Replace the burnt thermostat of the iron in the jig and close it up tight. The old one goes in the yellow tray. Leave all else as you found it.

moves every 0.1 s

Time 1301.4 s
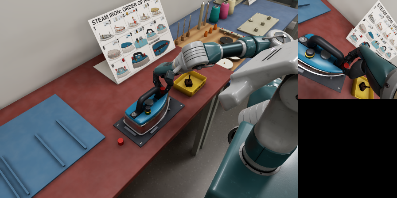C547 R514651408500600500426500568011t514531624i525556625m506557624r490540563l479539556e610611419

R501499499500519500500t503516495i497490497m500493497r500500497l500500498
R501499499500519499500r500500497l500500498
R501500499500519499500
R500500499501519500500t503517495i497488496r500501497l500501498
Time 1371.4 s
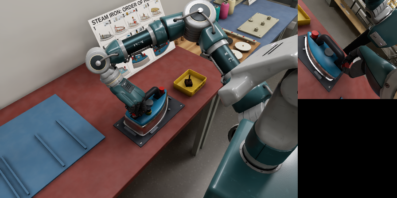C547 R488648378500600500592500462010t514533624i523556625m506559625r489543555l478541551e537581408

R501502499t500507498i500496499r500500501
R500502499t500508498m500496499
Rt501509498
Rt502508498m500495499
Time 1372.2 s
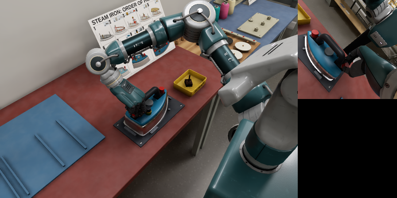C547 R488649378500600500592500462006t515536624i523555625m506559626r489543556l479541551e537582408

hold
R500499499
R500499500
R500499500
R500499501
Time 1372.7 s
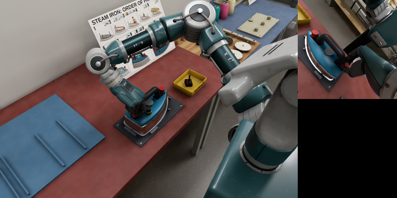C547 R488649378500600500592500462006t514536624i523554625m506559626r490543555l478541551e537582408

Rt501508498
Rt502507498
Rt503509497
Rt503509497i499495498m500493497
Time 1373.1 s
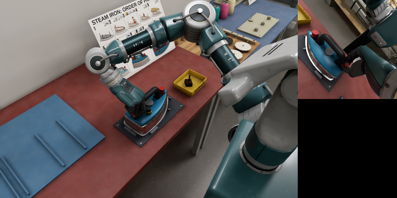C547 R488649378500600500592500462005t513537624i524555625m505559626r490543556l478541551e537582408

Rt503510497
Rt503511497i499494498m501492496l500501500
hold
hold
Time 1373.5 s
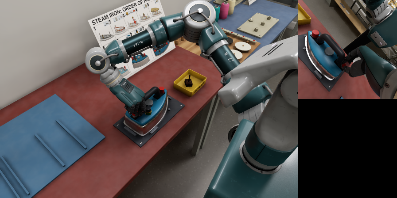C547 R487649378500600500592500462004t513538623i524555625m506560626r490543556l477542551e537582408

Rt503510497
hold
hold
hold
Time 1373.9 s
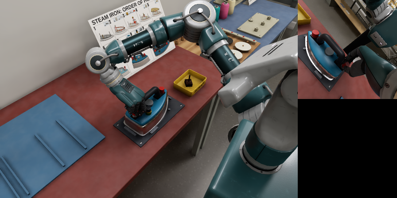C547 R487649378499600500592500462004t513538623i525555625m506560626r490543556l477542551e537582408

hold
hold
hold
hold
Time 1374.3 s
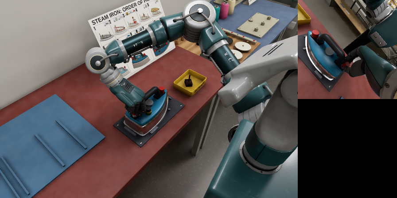C547 R487649378500600500592500462004t513538623i525555625m507560626r490543556l477542551e537582408

hold
Rt503508497i498496498m499493497r500500501l501499500
Rt501503499i499499499m500497499l501499501
R501501499t501500500i500501500m500501500r500500501
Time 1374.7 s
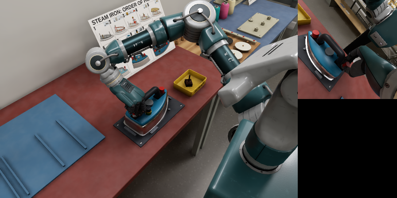C547 R488649378500600500592500462005t513537623i524555625m506559626r490543556l477541552e537582408

Rt500497500i500505500m501503500r500499502l500500502
Rt501496500i500506500m500504499r500499502l501500502
Rt502496500i500506500
Rt501499500r500499502l501499501
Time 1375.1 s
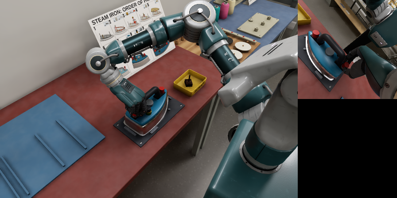C547 R488649378500600500592500462016t513532624i524561625m506564625r490541559l477541554e537582408

Rt501500500r500499502l501499502
Rt501501500m500499500r500499504l501499503
Rt501500500r500500504l501499503
R500500498
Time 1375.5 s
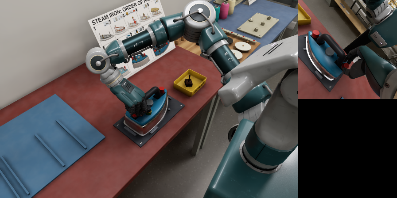C547 R488649378500600500592500462018t514531624i524563625m506564625r490540563l478540557e537582408

hold
Rr500500501l501500501
Rr500500501
Rr500500501l501500501
Rr500500501
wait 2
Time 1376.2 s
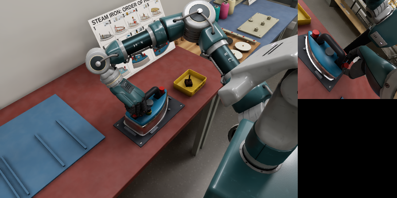C547 R488649378500600500592500462017t514531624i524563625m506563625r490540565l479539559e537582408

R501501498500501500500t501497500i500504500m500503500
R501502497500502500500
R501502497500503500500r500500501
R500502497501503500500l500500501
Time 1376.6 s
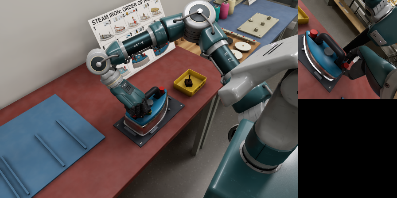C547 R488650378500600500591500459023t515528624i524567625m506566625r490540566l479539559e537582408

R500501498
R500500498500501500500
hold
hold
Rt500501500i500498500m500497500
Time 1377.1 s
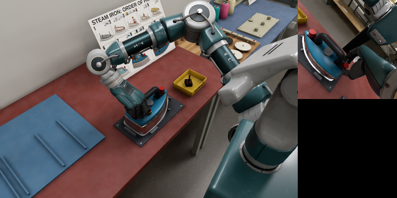C547 R488650377500600500591500458024t515528624i524567625m506566625r490540566l479539560e537582408

Rt500504500i500495500m500495500
Rm500495500
Ri499495500m500495500
Rt500498500i499495500m500495500
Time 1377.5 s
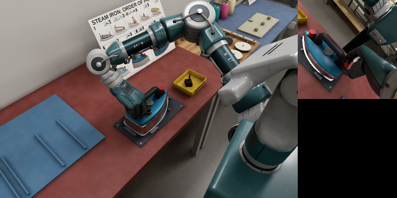C547 R488650377500600500591500458016t515530624i524562625m506560625r490540566l479539560e537582408

Ri500495500m500495500
R501500499500501500500t500501500i500499500m500499500
R500500499500508500500t500506499i499498499m500498499r500500499l500500499
R499500499500515500500t501511498i499496498m500497498r500500497l500500497
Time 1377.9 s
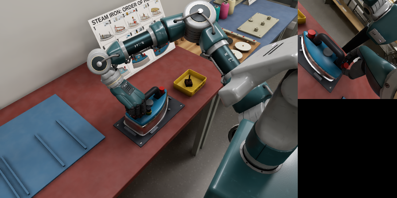C547 R488650377500600500588500453015t515529624i524560626m506558626r490540566l479539560e538583409

R500500499500518500500i499495498m500495497l501500497
R500500499500518500500t501507499i499496499m500496498r500500497
R501499499500518500500r500500497l501500498
R501499499500519500500t502508498l500500498
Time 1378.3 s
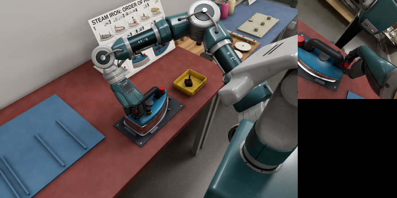C547 R488650377500600500573500431014t514530624i523560626m507558625r490540562l480539556e542583411

R500500499500519500500t502507498r500500497l500500498
R500500498500518500500t503508498m499495498r500500497l500500498
R501500498500518500500t502509497i500495498l500501498e513497504
R500500499500518500500t502507498i500496498m500496498r500501497l500501498
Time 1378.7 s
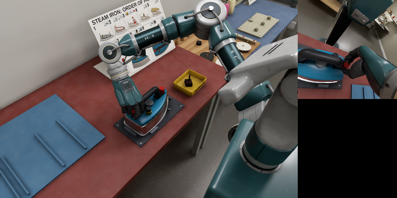C547 R488650377500600500551500414013t514530624i523559625m506558625r491540559l479540553e547582413

R500500499500518500500l500501498
R501499499500519501500t502509498i499496499m500496498
R501499499500519501500t502507498i499497499r499501499l500501499
R501499499500518500500i499496499
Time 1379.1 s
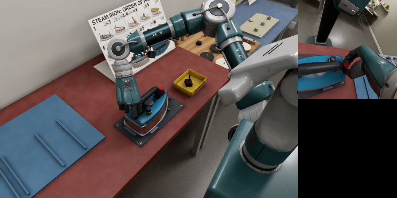C547 R487650377500600500525500403013t514530624i524559625m506558625r490541557l479541551e554582415

R500500498500518500500t503509498r499502499e515503505
R500499499500517500500t503510498i499495499m500495498e516507507
R501499499500511500500
Rt502510497
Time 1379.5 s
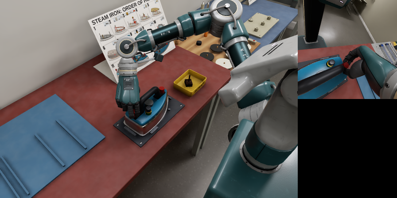C547 R487650377500600500502500400013t515531624i524559626m506558625r490543556l478542551e560583417

hold
Ri499495498
Rt502506499i500497499m500497499
Rt501502500i500499500m500499500
Rt500499500i500501500m500501500
Rt500499500i500501500m500501500
Rt500499500i500502500m500502500
Rt500498500i500503500m500503500
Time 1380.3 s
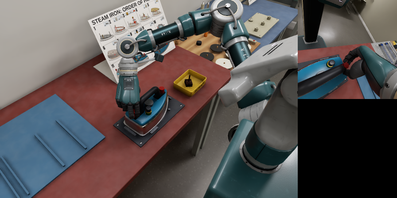C547 R488650377500600500502500400017t514529624i524561626m507560626r490543556l478542551e560583417

Rt501496500i500506500m500506500r500499501l500499501
Rm500506500r500499505l500499504
Rt501498500r500499505l501499504
Rr500499505l501499505
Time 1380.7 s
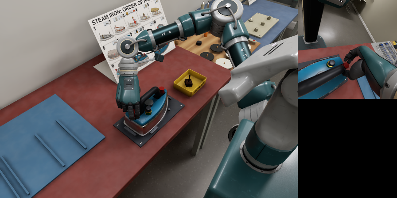C547 R488650377500600500502500400026t515525624i524567626m507566626r490542560l478540555e560583417

R500500498501499500500t500502500r500499505l501499504
R500500498501492500500r500499504l501499503
R500499499500485500500l501500502
R500500499500482500500
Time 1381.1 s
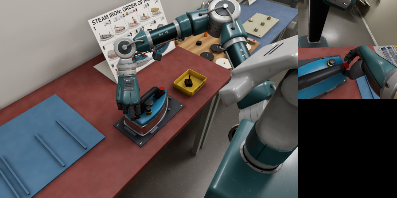C547 R488650377500600500513500401025t515527624i524567626m507567626r490540565l478539559e557584417

R501500499500481500500r500500501
R501500499500481500500
R501500498500482500500
R500499498501482500500
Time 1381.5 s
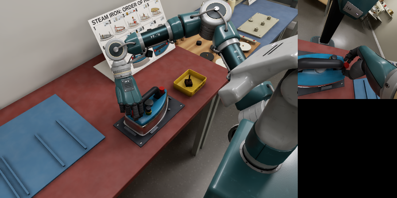C547 R488650377500600500540500408025t515527624i524567626m507567626r490540566l479539559e551585416

R500500499501481500500
R500500499500481500500
R500500498500482500500
R500500499501482500500
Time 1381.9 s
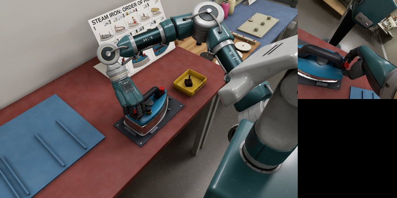C547 R488650377499600500564501423025t515527624i524567626m507567626r490540566l479539559e545586413

R500499499501482500500
R501499499500482500500
R501500499500481500500
R500500499501481500500e488498493
